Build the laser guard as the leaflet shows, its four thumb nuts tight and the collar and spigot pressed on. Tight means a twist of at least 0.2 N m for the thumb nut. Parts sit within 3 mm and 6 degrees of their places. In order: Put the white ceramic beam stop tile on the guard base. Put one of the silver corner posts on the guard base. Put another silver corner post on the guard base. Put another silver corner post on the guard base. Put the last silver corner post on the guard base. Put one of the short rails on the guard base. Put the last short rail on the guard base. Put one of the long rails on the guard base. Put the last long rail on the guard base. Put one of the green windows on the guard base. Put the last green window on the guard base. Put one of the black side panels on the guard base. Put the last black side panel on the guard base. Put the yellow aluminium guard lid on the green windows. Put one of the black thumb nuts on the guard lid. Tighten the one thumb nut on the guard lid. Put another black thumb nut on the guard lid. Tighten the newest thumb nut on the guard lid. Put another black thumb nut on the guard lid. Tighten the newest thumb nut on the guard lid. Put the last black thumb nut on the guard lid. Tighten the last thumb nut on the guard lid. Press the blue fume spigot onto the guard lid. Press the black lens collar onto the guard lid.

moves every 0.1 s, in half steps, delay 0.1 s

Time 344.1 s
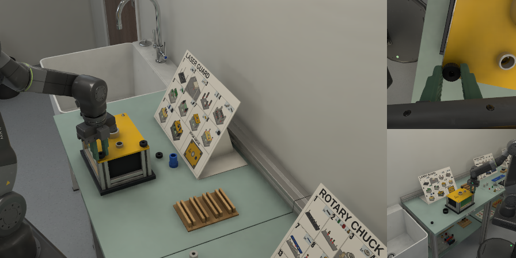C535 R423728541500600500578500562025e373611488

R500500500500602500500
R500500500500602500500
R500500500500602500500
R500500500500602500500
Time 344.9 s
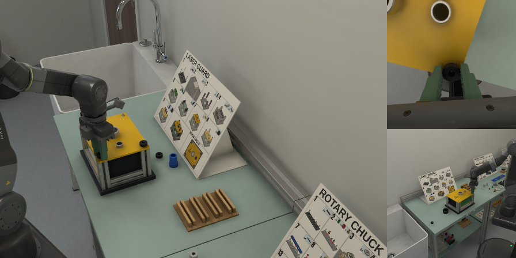C535 R423728540500600500565500424025e373611489

R498500501500602500500
R498500501500602500500
R498500501500602500500
R498500501500602500500
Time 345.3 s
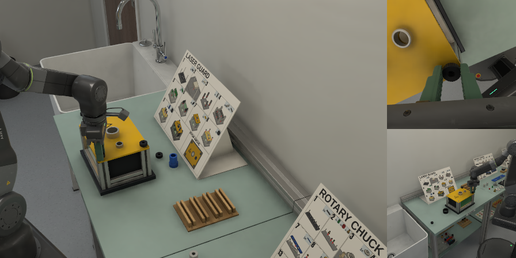C535 R423728540500600500495500400025e374611489

R500500500500602500500
R500500500500602500500
R500500500500602500500
R500500500500602500500
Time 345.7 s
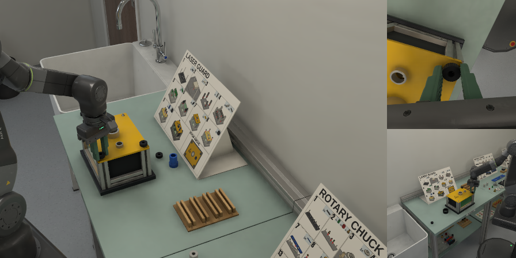C535 R423728541500600500434500425025e374611489

R500500500500602500500
R500500500500598500500
R500500500500580500500
R500500500500558500500
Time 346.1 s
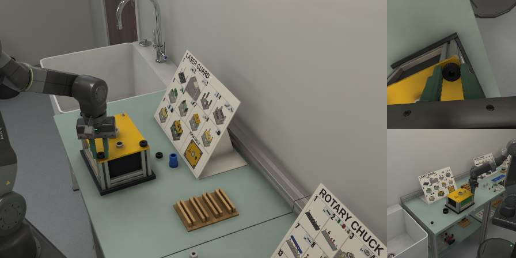C535 R423728541500600500400500500025e374611489

R500500500500532500500
hold
hold
R500500500502500499514
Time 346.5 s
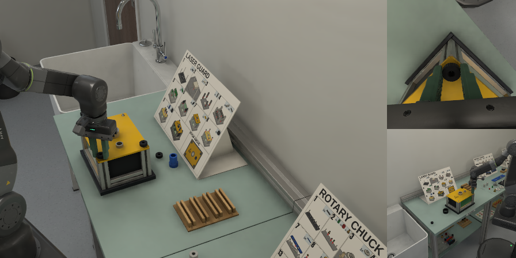C535 R423728541500600500404500528025e374611489

hold
hold
hold
hold
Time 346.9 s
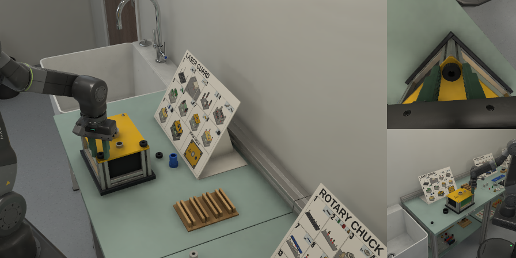C535 R423728541500600501404500528039e374611489

hold
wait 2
R500500500500474500500
R498500501500446500500
R498498501500422500500
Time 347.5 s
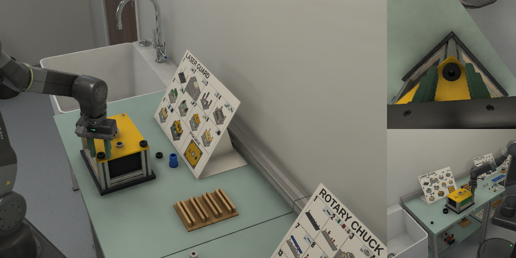C535 R423728541500600501401500515039e374611489

R499498498500408500500
R499498498499400498500
R500500500499398498500
R500500500500398500500
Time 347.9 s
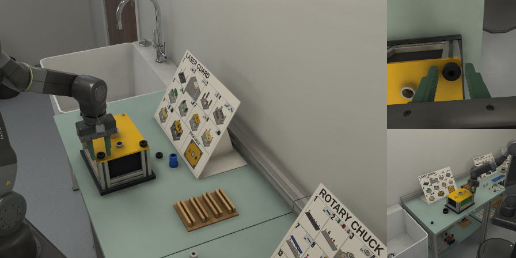C535 R423728541500600501410500457039e373611488

R500500500500398500500
R499498498500398500500
R499498498500398500500
R499500498500398500500
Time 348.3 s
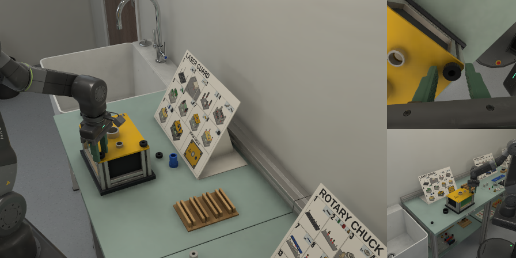C535 R423728541500600501474501403039e373611488

R499500498500400500500
R499500498500400500500
R499500498500398500500
R499500498499398498500
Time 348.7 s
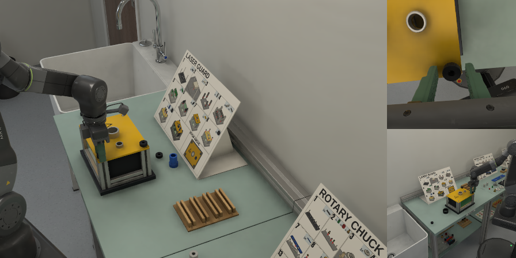C535 R423728540500600501539501408039e373611488

R500500500499398498500
R500498500500398500500
R500500500500398500500
R499500498500398500500
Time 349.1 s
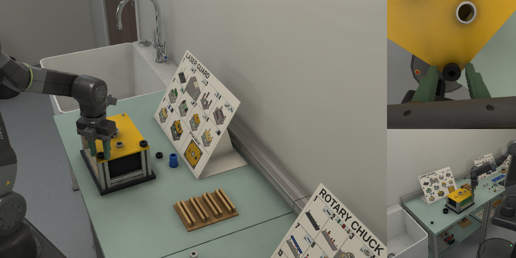C535 R423728540500600500595500470039e373611488

R499500498500398500500
R500498500499398498500
R500500500499398498500
R499500498500398500500
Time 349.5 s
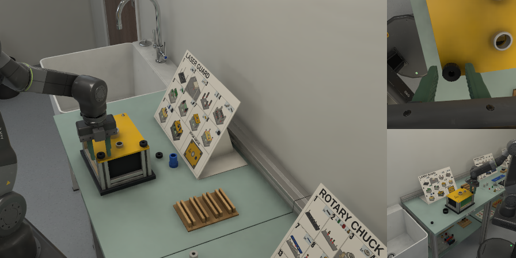C535 R423728541500600500589500545039e373611488

R501500497500400500500
R500498500500400500500
R500498500500398500500
R500500500500398500500
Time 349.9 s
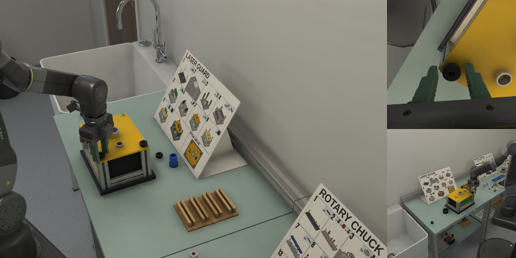C535 R423728541500600500534500594039e374611489

R500502500500398500500
R500500500500398500500
R500500500500402500500
R499500498502420499500
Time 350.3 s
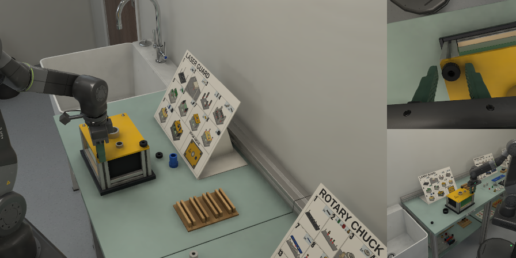C535 R423728541500600500468500595039e374611489

R499498498502442499500
R499498498500468500500
hold
hold
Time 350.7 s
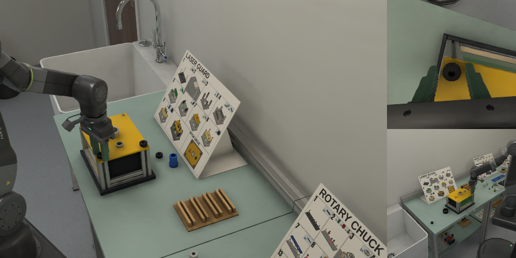C535 R423728541500600500429500570039e374611489

hold
R500500500500500500461
hold
hold
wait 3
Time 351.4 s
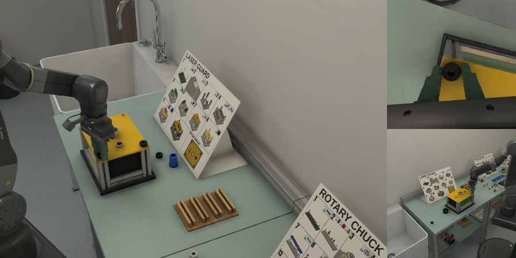C535 R423728541500600500429500570029e374611489

hold
hold
R499498498500526500500
R499498498500554500500
R497498499500574500500
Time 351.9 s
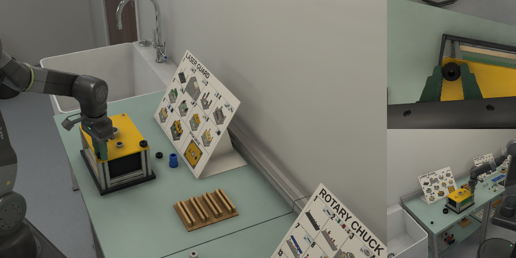C535 R423728541500600500439500579025e374611489

R497500499500590500500
R498500501500598500500
R498500501500598500500
R498500501500598500500
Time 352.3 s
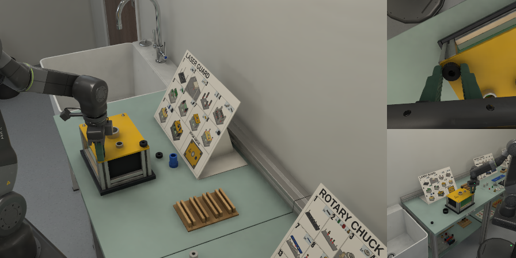C535 R423728541500600500502500600025e374611489

R498500501500598500500
R498500501500598500500
R498500501500598500500
R498500501500598500500
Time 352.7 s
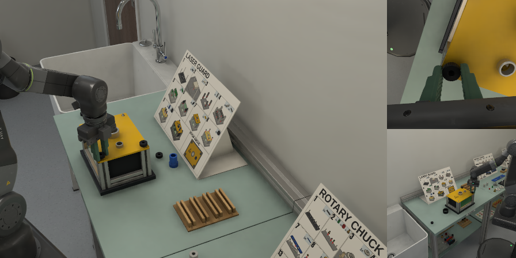C535 R423728540500600500568500573025e374611489

R499500503500598500500
R499500503500600500500
R499500503500600500500
R499500503500598500500
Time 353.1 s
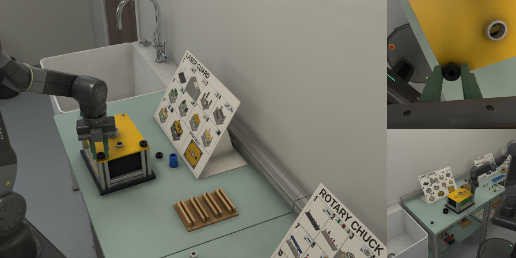C535 R423728540500600500600500507025e374611489

R499500503500598500500
R499500503502598499500
R499498503502598499500
R501498502500598500500
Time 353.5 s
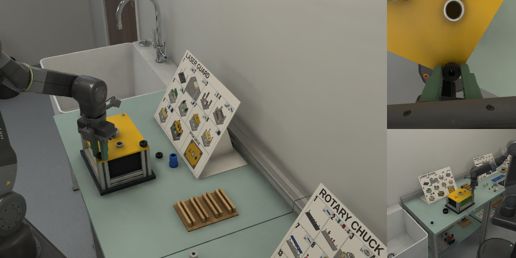C535 R423728540500600500584500446025e374611489

R501498502500598500500
R501498502502598499500
R501498502502600499500
R501498502502600499500
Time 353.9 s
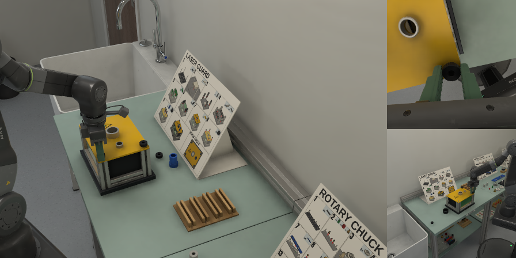C535 R423728540500600500517500401025e374611489

R501498502502598499500
R500498500502598499500
R500498500502598499500
R500498500500598500500
